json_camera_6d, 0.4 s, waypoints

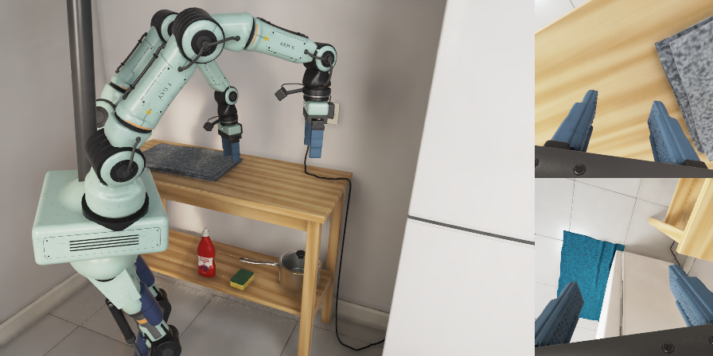R 116 -82 1056, -3 92 39, -4 -39 92, 94. L -132 -84 1502, 4 91 42, -52 -34 79, 56. Camera 1372, 3 -92 -38
{"right": {"position": [0.116, -0.082, 1.056], "rotation": [-0.999, -0.014, -0.047, -0.038, -0.387, 0.921], "gripper": 0.094}, "left": {"position": [-0.132, -0.084, 1.502], "rotation": [-0.854, 0.249, -0.457, -0.519, -0.336, 0.786], "gripper": 0.056}}

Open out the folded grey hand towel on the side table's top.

{"right": {"position": [0.117, -0.082, 1.057], "rotation": [-0.999, -0.014, -0.047, -0.038, -0.386, 0.922], "gripper": 0.094}, "left": {"position": [-0.154, -0.127, 1.600], "rotation": [-0.477, 0.333, -0.813, -0.877, -0.245, 0.413], "gripper": 0.056}}
